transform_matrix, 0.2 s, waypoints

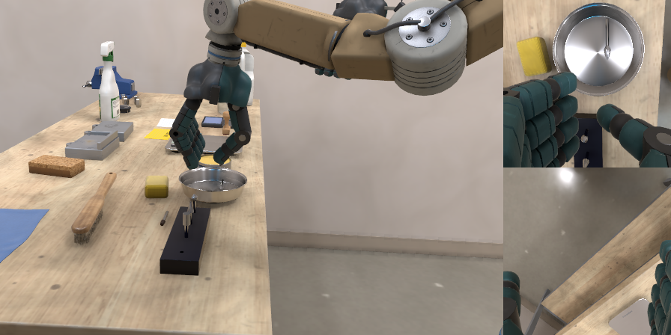R 624 23 275, 0 0 -100, 0 100 0, 156, tips 0 -96 181, 43 93 184, 14 93 184, -14 93 184, -43 93 184. L 620 515 131, 21 -2 -98, -71 -69 -14, 21, tips 0 25 180, 43 -22 184, 14 -22 184, -14 -22 184, -43 -22 184. Camera -35 1062 388, 66 -68 -32, -70 -71 6
right matrix: -1.000 0.003 -0.003 0.624 0.003 1.000 -0.002 0.023 0.003 -0.002 -1.000 0.275; gripper: 0.156; thumb: 0.000 -0.096 0.181; index: 0.043 0.093 0.184; middle: 0.014 0.093 0.184; ring: -0.014 0.093 0.184; little: -0.043 0.093 0.184
left matrix: 0.668 -0.713 0.210 0.620 -0.727 -0.686 -0.017 0.515 0.156 -0.142 -0.978 0.131; gripper: 0.021; thumb: 0.000 0.025 0.180; index: 0.043 -0.022 0.184; middle: 0.014 -0.022 0.184; ring: -0.014 -0.022 0.184; little: -0.043 -0.022 0.184

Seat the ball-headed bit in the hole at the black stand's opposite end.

right matrix: -1.000 0.002 -0.001 0.623 0.002 1.000 -0.001 0.023 0.001 -0.001 -1.000 0.275
left matrix: 0.587 -0.796 0.145 0.599 -0.809 -0.584 0.069 0.549 0.030 -0.158 -0.987 0.130; gripper: 0.022; thumb: 0.000 0.026 0.180; middle: 0.014 -0.023 0.184
